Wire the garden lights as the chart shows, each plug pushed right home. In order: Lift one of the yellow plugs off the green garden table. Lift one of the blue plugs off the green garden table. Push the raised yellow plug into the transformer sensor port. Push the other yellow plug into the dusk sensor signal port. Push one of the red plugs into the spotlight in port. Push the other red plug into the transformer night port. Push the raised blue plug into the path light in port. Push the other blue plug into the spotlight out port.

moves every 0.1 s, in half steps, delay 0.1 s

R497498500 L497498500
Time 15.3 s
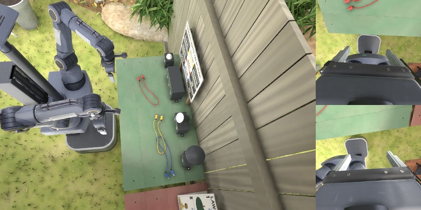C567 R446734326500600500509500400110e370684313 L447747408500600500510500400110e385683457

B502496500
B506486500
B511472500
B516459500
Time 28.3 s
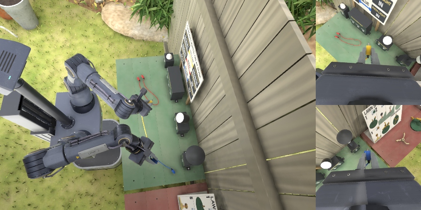C567 R511725278556577468451500413014e404684271 L503732354545577546572500430014e419688379

hold
hold
hold
hold
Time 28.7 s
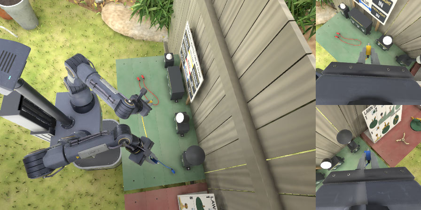C567 R511725278556577468451500413014e404684271 L503732354545577546572500430014e419688379

hold
hold
hold
hold
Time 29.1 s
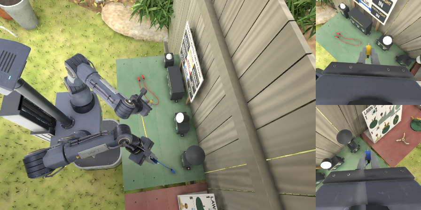C567 R511725278556577468451500413014e404684271 L503732354545577546572500430014e419688379

hold
hold
hold
hold
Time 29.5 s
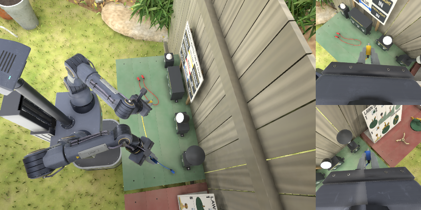C567 R511725278556577468451500413014e404684271 L503732354545577546572500430014e419688379

hold
hold
hold
hold
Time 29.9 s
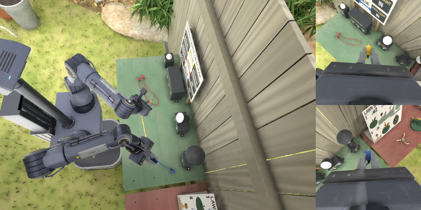C567 R511725278556577468451500413014e404684271 L503732354545577546572500430014e419688379

hold
hold
hold
hold
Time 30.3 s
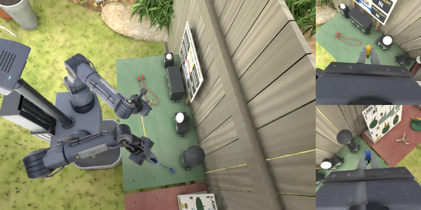C567 R511725278556577468451500413014e404684271 L503732354545577546572500430014e419688379

hold
hold
hold
hold
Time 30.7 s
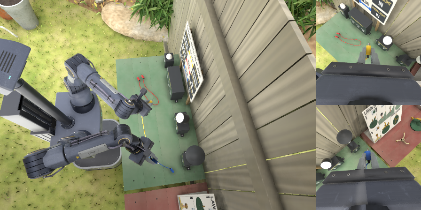C567 R511725278556577468451500413014e404684271 L503732354545577546572500430014e419688379

hold
hold
hold
hold
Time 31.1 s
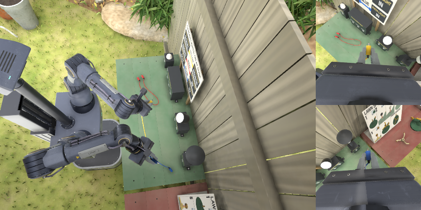C567 R511725278556577468451500413014e404684271 L503732354545577546572500430014e419688379

hold
hold
hold
hold
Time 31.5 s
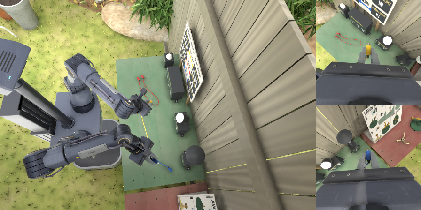C567 R511725278556577468451500413014e404684271 L503732354545577546572500430014e419688379

hold
hold
hold
hold
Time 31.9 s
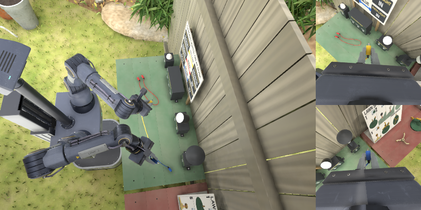C567 R511725278556577468451500413014e404684271 L503732354545577546572500430014e419688379

hold
hold
hold
hold
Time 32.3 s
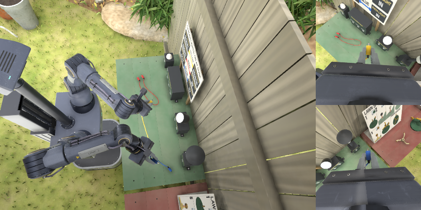C567 R511725278556577468451500413014e404684271 L503732354545577546572500430014e419688379

hold
R499492502 L498490503500502500500
R499486502501498498500 L499482502
R496478502 L499470502501504498500
R496470502500498497500 L496464502501504498500
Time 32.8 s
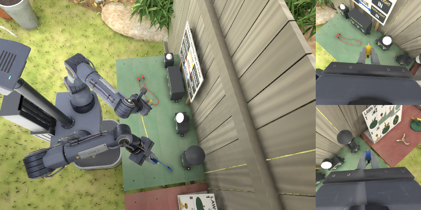C567 R511725278556577468451500413014e404684271 L503731354545577546571500430014e418688380

R498466503 L496458502501504498500
R498464503498496499500 L498458503501506498500
R496464502498496499500 L499458504504506498500
R494462501500496497500 L497456508502506497500
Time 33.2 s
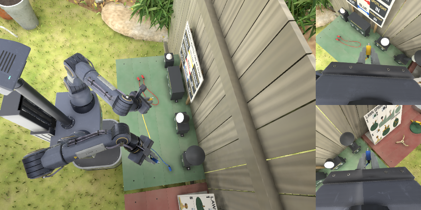C567 R511718278557576469453500412014e404684271 L503723354547576545569500427014e418687380

R496464499500496497500 L497458508501506498500
R496464499498496499500 L497460508501506498500
R499466502497496498500 L498462506501506498500
R498466503498496496500 L500462507502506497500
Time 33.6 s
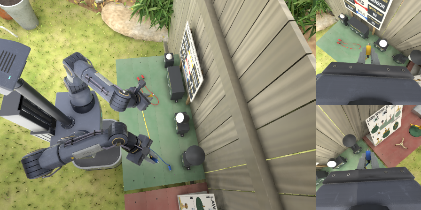C567 R510712277559575471455501411014e403684271 L503715355550575544566500425014e417687381

R498466503500496497500 L499464509501506498500
R498464503500496497500 L497464510501506498500
R498466503500496497500 L495466511501506498500
R498464503500496497500 L495468511501506498500
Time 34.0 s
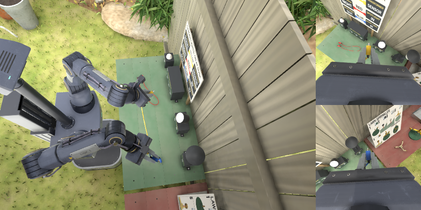C567 R510704277561574472458500409014e403684271 L504707356553574542562500421014e416686381

R496464502498494499500 L495468511501506498500
R499464502497494498500 L495470514501506498500
R498464503498494496500 L496470517501506498500
R496464502 L497468522501506498500
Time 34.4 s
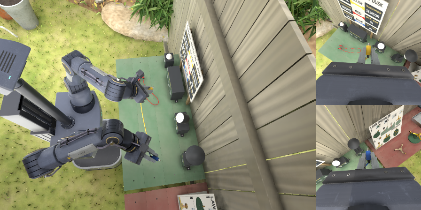C567 R510697277563573474461500408014e404684271 L503701358555573540558501419014e415686383

R494464501500496497500 L494470525501506498500
R496464499498494496500 L494472530501506498500
R496464499498494496500 L494472533501506498500
R496464499498494496500 L494472533501506498500
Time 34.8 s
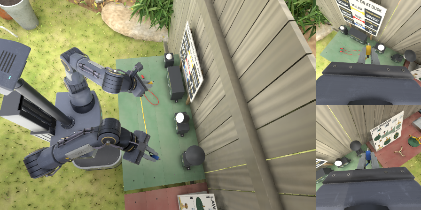C567 R510691277565571475464500407014e405684271 L503695362558572538555501417014e413685386

R496464499500494497500 L493470534500506497500
R495466497498494496500 L490472535498506499500
R495466494498494496500 L489474536500506500500
R494464491499494494500 L490478535501506498500
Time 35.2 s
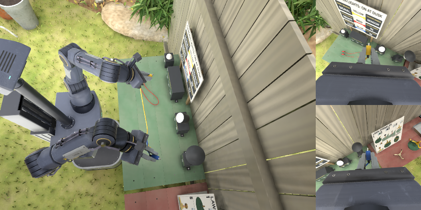C567 R510684277568570478469500405014e406684272 L502690369560571536551500414014e411683391

R496468492501494496500 L491480533501506498500
R495472494498494496500 L492482529500506500500
R496478495 L494486523500504500500
R498484496500496497500 L496492517500502500500
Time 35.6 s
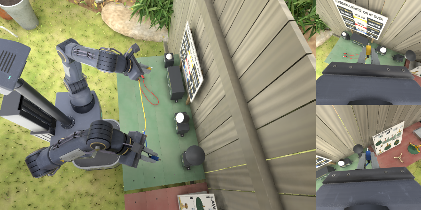C567 R509677275571567481473500404014e406684272 L500685376562571533547500412014e409682396

R498492499 L496496509
L497498505
hold
hold
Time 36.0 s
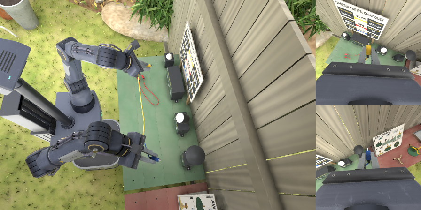C567 R509675274572567482475500403014e407684272 L500684378562571532546500411014e408682398

hold
hold
hold
hold
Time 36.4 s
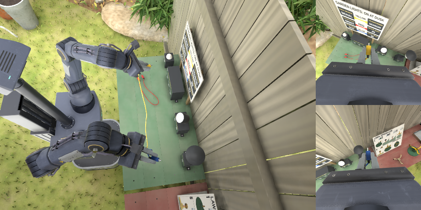C567 R509675274572566482475500403014e407684272 L500684378562571533546500411014e408682398

hold
hold
hold
hold
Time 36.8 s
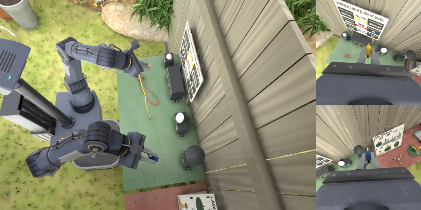C567 R509675274572566482475501403014e407684272 L500684378562571533546500411014e408682398

hold
hold
hold
hold
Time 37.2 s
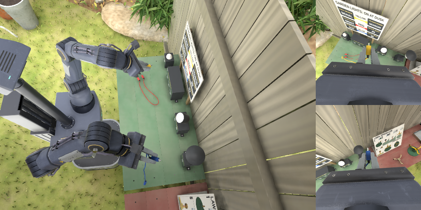C567 R509675274572566482475500403014e407684272 L500684378562571533546500411014e408682398

hold
hold
hold
hold
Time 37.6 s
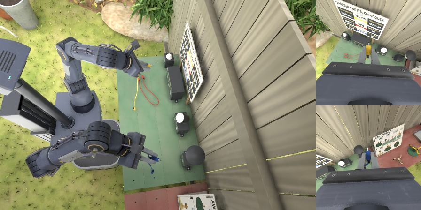C567 R509675274572566482475500403014e407684272 L500684378562571533546500411014e408682398

hold
hold
hold
hold
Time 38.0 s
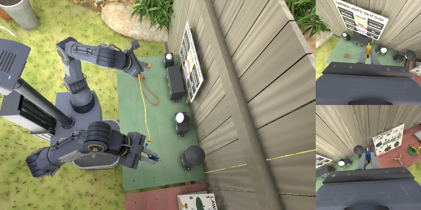C567 R509675274572567482475501403014e407684272 L500684378562571533546500411014e408682398

hold
hold
hold
hold
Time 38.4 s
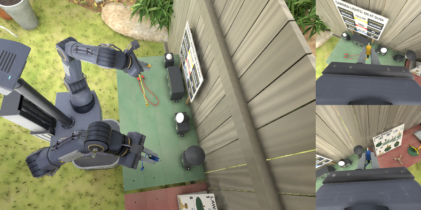C567 R509675274572566482475501403014e407684272 L500684378562571533546500411014e408682398

hold
hold
hold
hold
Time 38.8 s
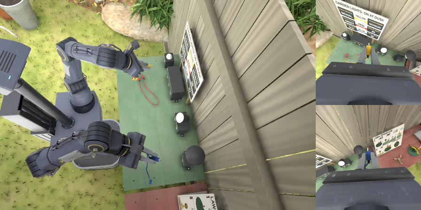C567 R509675274572566482475500403014e407684272 L500684378562571533546500411014e408682398

hold
hold
hold
hold
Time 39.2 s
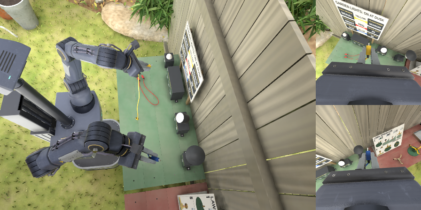C567 R509675274572566482475501403014e407684272 L500684378562571533546500411014e408682398

hold
hold
hold
hold
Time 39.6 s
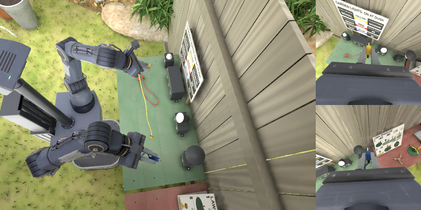C567 R509675274572566482475501403014e407684272 L500684378562571533546500411014e408682398

hold
hold
hold
hold
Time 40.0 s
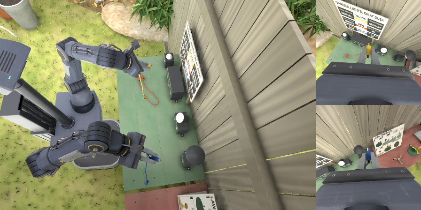C567 R509675274572566482475500403014e407684272 L500684378562571533546500411014e408682398

hold
hold
hold
hold
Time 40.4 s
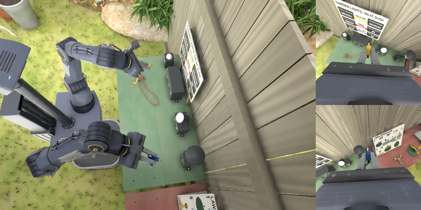C567 R509675274572566482475500403014e407684272 L500684378562571533546500411014e408682398

hold
hold
hold
hold
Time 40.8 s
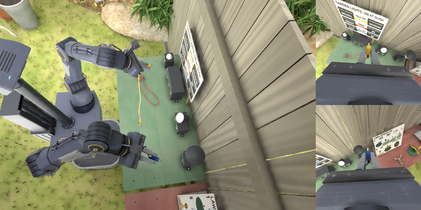C567 R509675274572566482475501403014e407684272 L500684378562571533546500411014e408682398

hold
hold
hold
hold
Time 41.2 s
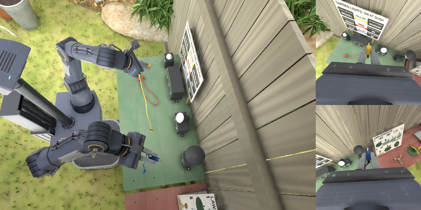C567 R509675274572567482475501403014e407684272 L500684378562571533546500411014e408682398

hold
hold
hold
hold
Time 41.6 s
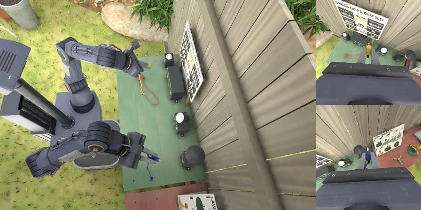C567 R509675274572566482475500403014e407684272 L500684378562571533546500411014e408682398

hold
hold
hold
hold
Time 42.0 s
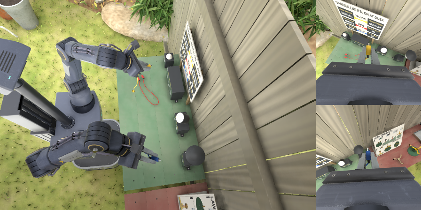C567 R509675274572566482475501403014e407684272 L500684378562571533546500411014e408682398

hold
hold
hold
hold
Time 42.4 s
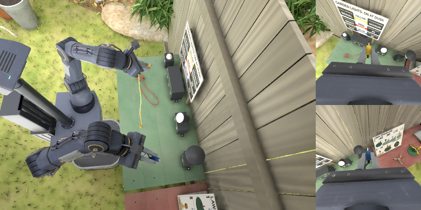C567 R509675274572566482475501403014e407684272 L500684378562571533546500411014e408682398

hold
hold
hold
hold
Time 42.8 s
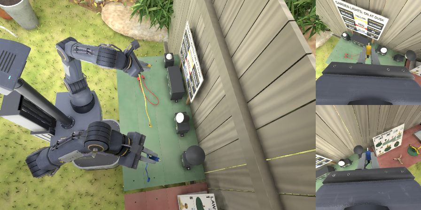C567 R509675274572566482475500403014e407684272 L500684378562571533546500411014e408682398

hold
hold
hold
hold
